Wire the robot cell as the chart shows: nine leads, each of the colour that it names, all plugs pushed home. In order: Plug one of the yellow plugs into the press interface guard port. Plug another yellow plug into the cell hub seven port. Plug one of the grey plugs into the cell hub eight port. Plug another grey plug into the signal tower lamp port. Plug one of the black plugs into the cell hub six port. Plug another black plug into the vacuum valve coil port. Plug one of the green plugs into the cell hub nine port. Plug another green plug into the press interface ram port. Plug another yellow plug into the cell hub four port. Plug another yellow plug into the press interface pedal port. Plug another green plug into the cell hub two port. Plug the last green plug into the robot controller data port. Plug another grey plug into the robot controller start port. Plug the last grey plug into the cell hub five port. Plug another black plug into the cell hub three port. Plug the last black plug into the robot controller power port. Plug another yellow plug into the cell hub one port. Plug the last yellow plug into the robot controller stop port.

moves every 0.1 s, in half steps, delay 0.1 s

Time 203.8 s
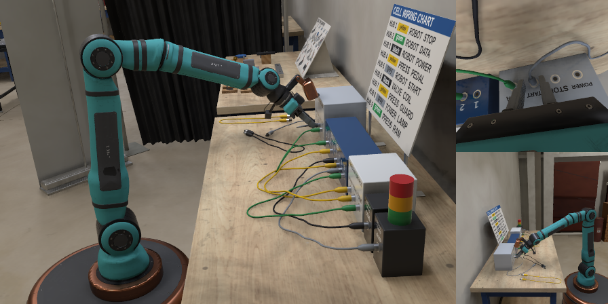C522 R563638650571571499501500600025

R494488498
R482470498
R468452502502508500500
R456442513502518502500
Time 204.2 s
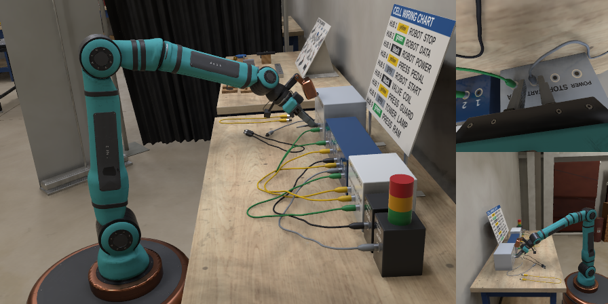C522 R562637649570571499501500600025

R456446521500530504500
R463458528500538506500
R469472529500544504500
R470482531501546504500
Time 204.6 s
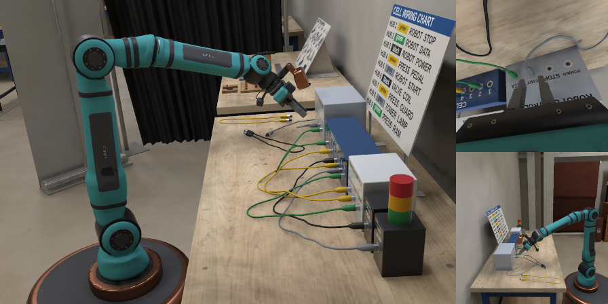C522 R556629652569572492512500599025

R471482533501546504500
R470482534502546506500
R472482534502546506500
R471482533502546505500
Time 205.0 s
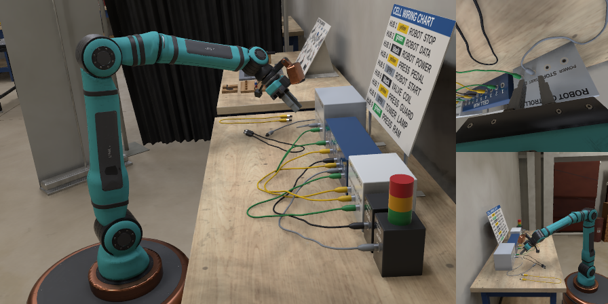C522 R551626658561574473541500591025

R470482534503544505500
R472484534503544505500
R473486534503546505500
R477490535504546505500
